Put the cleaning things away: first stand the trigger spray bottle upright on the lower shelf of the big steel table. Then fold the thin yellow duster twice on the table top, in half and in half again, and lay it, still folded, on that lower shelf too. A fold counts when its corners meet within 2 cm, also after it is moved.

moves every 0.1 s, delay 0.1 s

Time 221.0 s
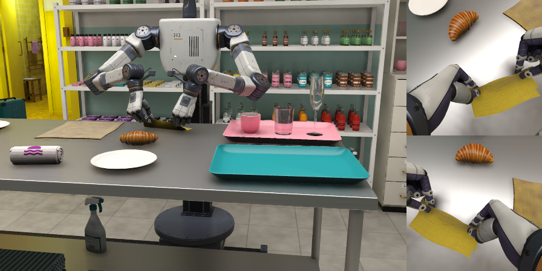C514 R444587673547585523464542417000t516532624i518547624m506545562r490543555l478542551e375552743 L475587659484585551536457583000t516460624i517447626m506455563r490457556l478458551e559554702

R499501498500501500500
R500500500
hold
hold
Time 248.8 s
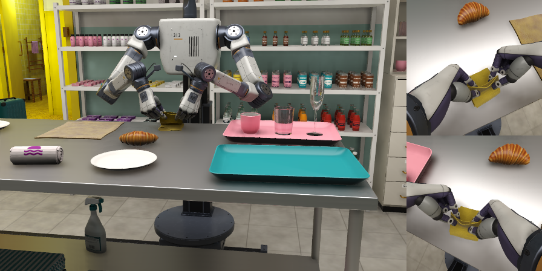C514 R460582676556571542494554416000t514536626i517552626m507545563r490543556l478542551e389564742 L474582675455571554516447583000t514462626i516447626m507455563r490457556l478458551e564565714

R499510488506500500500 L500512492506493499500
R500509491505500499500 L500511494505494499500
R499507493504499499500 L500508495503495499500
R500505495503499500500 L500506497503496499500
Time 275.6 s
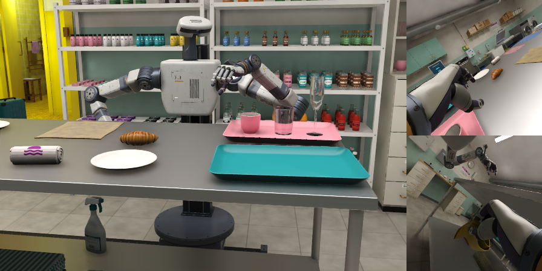C514 R435648742563564457554424464000t515535625i516553626m506545563r490543555l478542551e353580814 L516552671453578458546562564032t515486624i515421625m507456574r490460566l479461560e610583727

R500518500e499518500 L500518500e500519500
R500518500e499519500 L500518500e500519499
R500520500e500520500 L500520500e500520500
R500520500e500520500 L500521500e501520501
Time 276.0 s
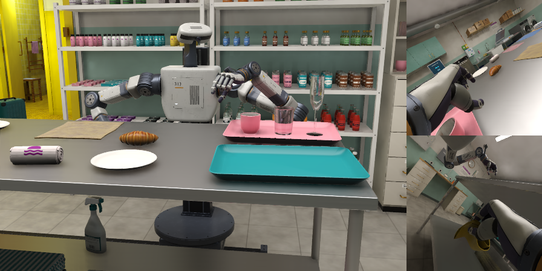C514 R435655741563564457554423464000t515535625i516553626m506545563r490543555l478542551e353588814 L516559671453578458546562564032t515486624i515421625m507456574r490460566l479461560e610591727

R500518500e499518500 L500518500e500519499
R500514500e497514499 L500514500e499516496
R500510500e498510499 L500509500e499512496
Re499505500 L500504500e500506498
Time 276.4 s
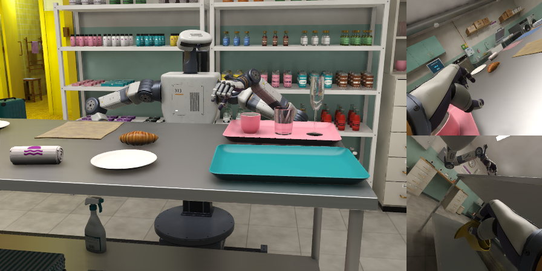C514 R435663742563564457554424464000t515535625i516553626m506545563r490543555l478542551e353595814 L516567671453578458546562564032t515486624i515421625m507456574r490460566l479461560e609599727

hold
hold
L500501500
hold
hold
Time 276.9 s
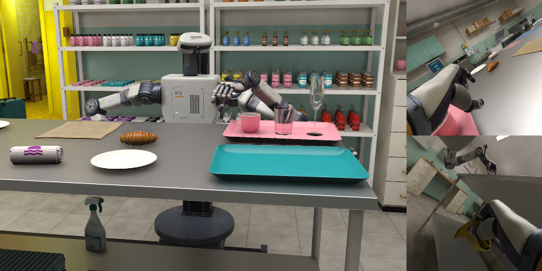C514 R435664742563564457554424464000t515535625i516553626m506545563r490543555l478542551e353596814 L516568671453578458546562564032t515486624i515421625m507456574r490460566l479461560e609600726

R500509495502502502500
R501518489503506503500
R502526482504509504500
R502531477504511505500
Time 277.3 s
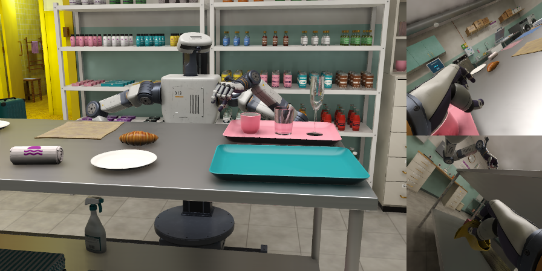C514 R435669738559567456554426460000t515535625i516553626m506545563r490543555l478542551e354599814 L516568671453578458546562564032t515486624i515421625m507456574r490460566l479461560e609600726

R503533471505511505500t501513496i502486495
R505533467505511505500t502515495i503484494
R506529462504510504500t502517494i503482493
R507525460503509503500t502519493i503481492
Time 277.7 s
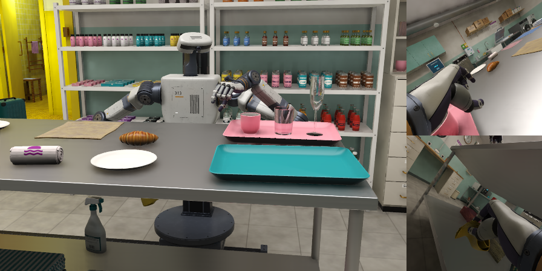C514 R437682726547574452551433447000t515535625i517552626m506545563r490543555l478542551e362614815 L516568671453578458546562564032t515486624i515421625m507456574r490460566l479461560e609600726

R508521457502507502500t502521492i502479490
R509518456501505502500t501523491i501477489
R509516454501505501500
R509515454501505501500
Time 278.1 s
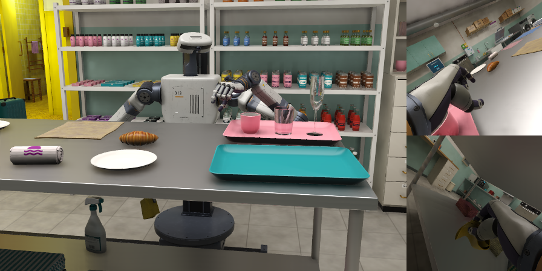C514 R441691708541576450548435441000t515535625i517552626m506545563r490543555l478542551e370629807 L516568671454578458546562564032t515486624i515421625m507456574r490460566l479461560e609600726

R509515453501505501500
R510515453501504501500
R510515455501504500500
R509515454500504500500
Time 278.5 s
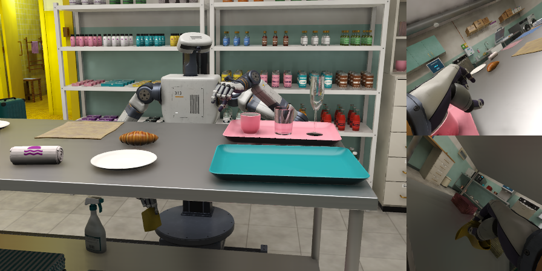C514 R446697689537577449545437437000t515535625i517552626m506545563r490543555l478542551e378639793 L516568671454578458546562564032t515486624i515421625m507456574r490460566l479461560e609600726

R509515454500505501500
R510514454501505501500
R510514454501504501500
R509514454501504501500
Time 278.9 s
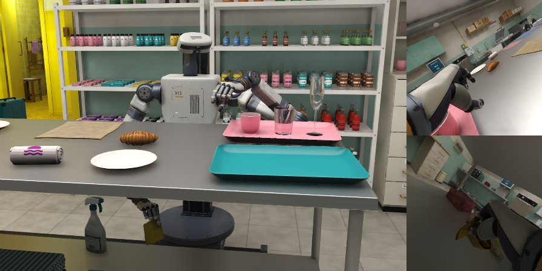C514 R450704670534578447541437434000t515535625i517552626m506545563r490543555l478542551e388646778 L516568671454578458546562564032t515486624i515421625m507456574r490460566l479461560e609600726

R509515456501504501500
R509514457500505500500
R508512462500504500500
R507510468501503501500
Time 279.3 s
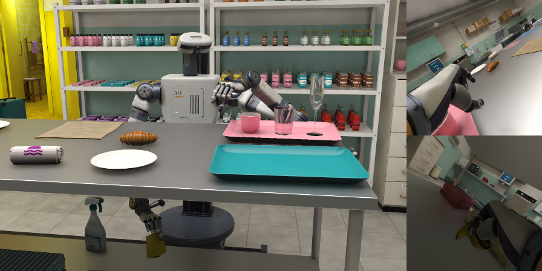C514 R455710652530578446537438431000t515535625i517552626m506545563r490543555l478542551e400648762 L516568671454578458546562564032t515486624i515421625m507456574r490460566l479461560e609600726

R504508476501502501500
R504506482500502501500
R502503490t502517494i502483493
Rt501512497i501488496
